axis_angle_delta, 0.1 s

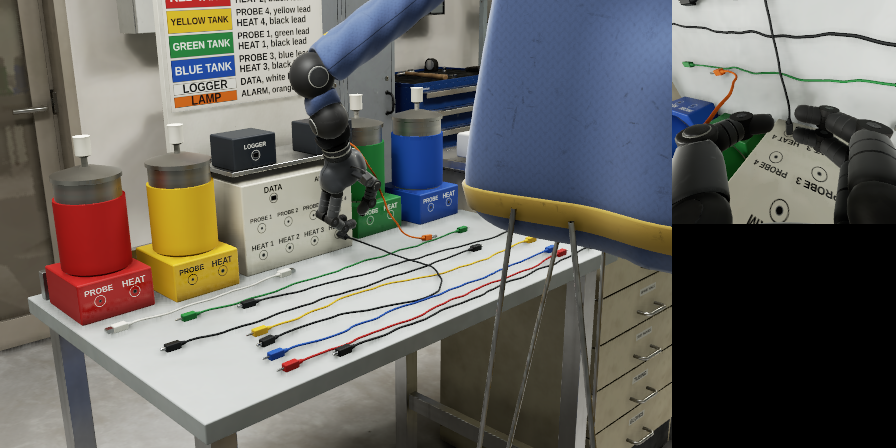R 765 -397 95, 11 -42 -90, 24 89 -39, 23, tips 0 -23 159, 15 21 160, -15 22 161. Base. Camera -270 896 575, 62 -73 -28, -77 -64 -3

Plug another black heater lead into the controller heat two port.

position: -4.3 0.7 2.5; rotation: 0.18 -0.15 -0.97 7.7; gripper: 2.3; thumb: 0.0 -0.1 0.0; index: 0.0 0.0 0.0; middle: 0.0 0.0 0.0
base: 0.0 0.0 0.0
